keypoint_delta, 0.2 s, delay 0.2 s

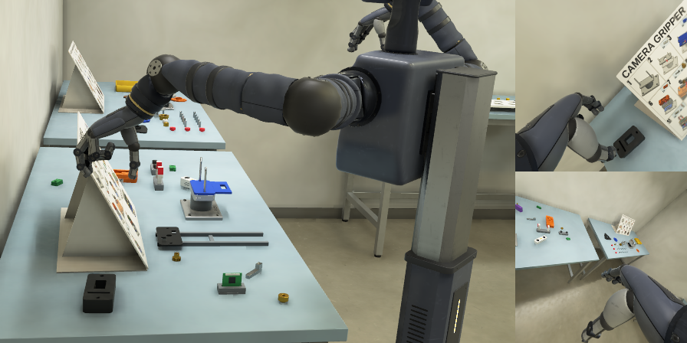R 346 197 2171, 0 100 0, -79 0 61, 96, tips 15 -12 123, 21 106 124, 4 106 125, -13 107 122, -28 104 102. L -254 384 1327, 0 100 1, 100 0 -5, 70, tips 15 -4 124, 24 -89 126, 6 -89 126, -10 -40 67, -22 -39 59. Base. Camera 1490, 2 27 96, 100 -8 0

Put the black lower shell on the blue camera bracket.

R500500500 L490598468504500517496500484t500500500m500501500r500500499l500500500 B500500500
